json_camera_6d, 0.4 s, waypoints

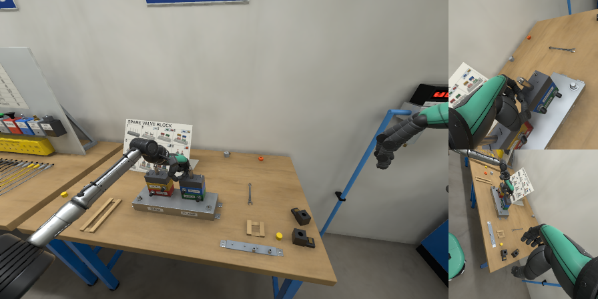R 300 35 244, -1 86 51, -60 -42 69, 62, tips 15 8 124, 21 85 125, 4 85 125, -13 85 122, -28 88 109. L -175 117 645, -1 85 52, -54 43 -72, 0, tips 20 -36 106, 18 -57 109, 7 -45 63, -10 -43 56, -22 -42 51. Base. Camera 599, 1 -85 -52
{"right": {"position": [0.300, 0.035, 0.244], "rotation": [-0.803, 0.301, -0.515, -0.596, -0.415, 0.687], "gripper": 0.062, "thumb": [0.015, 0.008, 0.124], "index": [0.021, 0.085, 0.125], "middle": [0.004, 0.085, 0.125], "ring": [-0.013, 0.085, 0.122], "little": [-0.028, 0.088, 0.109]}, "left": {"position": [-0.175, 0.117, 0.645], "rotation": [0.839, 0.288, -0.462, -0.544, 0.433, -0.719], "gripper": 0.000, "thumb": [0.020, -0.036, 0.106], "index": [0.018, -0.057, 0.109], "middle": [0.007, -0.045, 0.063], "ring": [-0.010, -0.043, 0.056], "little": [-0.022, -0.042, 0.051]}, "base": [0.000, 0.000, 0.000]}

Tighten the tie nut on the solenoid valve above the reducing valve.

{"right": {"position": [0.300, 0.036, 0.243], "rotation": [-0.803, 0.301, -0.515, -0.596, -0.416, 0.687], "gripper": 0.062, "thumb": [0.015, 0.008, 0.124], "index": [0.021, 0.085, 0.125], "middle": [0.004, 0.085, 0.125], "ring": [-0.013, 0.086, 0.122], "little": [-0.028, 0.088, 0.109]}, "left": {"position": [-0.175, 0.117, 0.644], "rotation": [0.836, 0.289, -0.467, -0.549, 0.431, -0.716], "gripper": 0.000, "thumb": [0.021, -0.039, 0.104], "index": [0.019, -0.053, 0.107], "middle": [0.007, -0.045, 0.063], "ring": [-0.011, -0.043, 0.056], "little": [-0.022, -0.042, 0.051]}, "base": [0.000, 0.000, 0.000]}
